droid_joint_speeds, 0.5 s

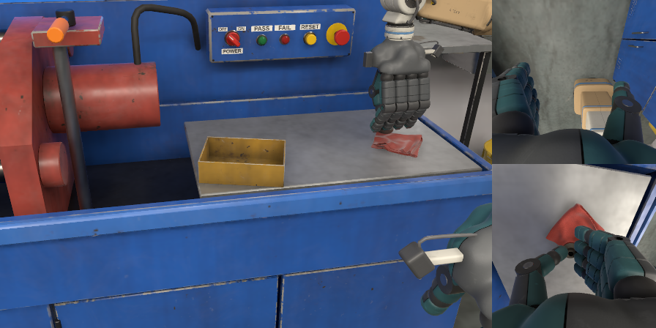R joints 9 40 97 -134 103 93, 434 -430 67, -1 8 -100, -9 99 8, 12, tips 0 -26 179, 43 11 183, 14 11 183, -14 12 183, -43 11 183. L joints 50 12 50 14 -98 96, 657 242 88, 0 0 -100, 0 -100 0, 156, tips 0 97 180, 43 -93 183, 14 -93 183, -14 -93 183, -43 -93 183. Torso joints 600. Camera 968 536 495, -18 -87 -46, -98 20 1

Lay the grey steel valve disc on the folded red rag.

[-0.11, 0.05, 0.04, 0.04, -0.08, -0.01, 1.00, 0.000, 0.000, 0.000, 0.000, 0.000, 0.000, 0.000, 0.000, 0.000, 0.000, 0.000, 0.000, 0.000, 0.000, 0.000, 0.00, 0.00, -0.01, 0.00, 0.00, 0.00, 0.00, 0.000, 0.000, 0.000, 0.000, 0.000, 0.000, 0.000, 0.000, 0.000, 0.000, 0.000, 0.000, 0.000, 0.000, 0.000, 0.000]
